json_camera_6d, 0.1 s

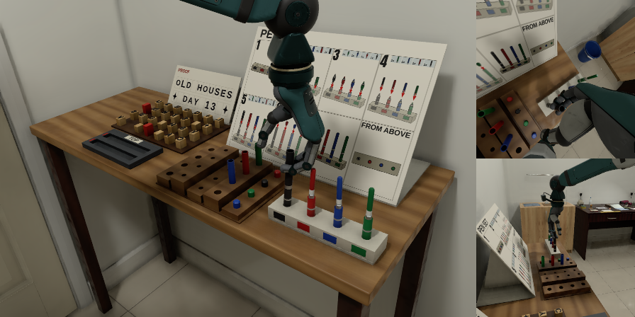R 64 -10 681, -48 60 65, 75 66 -5, 41, tips 15 19 125, 25 76 126, 6 75 126. Camera 1257, -7 -87 -48
{"arm": {"position": [0.064, -0.010, 0.681], "rotation": [0.454, -0.462, 0.762, 0.753, 0.656, -0.050], "gripper": 0.041, "thumb": [0.015, 0.019, 0.125], "index": [0.025, 0.076, 0.126], "middle": [0.006, 0.075, 0.126]}}

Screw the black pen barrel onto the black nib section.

{"arm": {"position": [0.063, -0.008, 0.683], "rotation": [0.456, -0.459, 0.763, 0.749, 0.661, -0.050], "gripper": 0.039, "thumb": [0.015, 0.019, 0.125], "index": [0.017, 0.068, 0.125], "middle": [0.013, 0.080, 0.126]}}
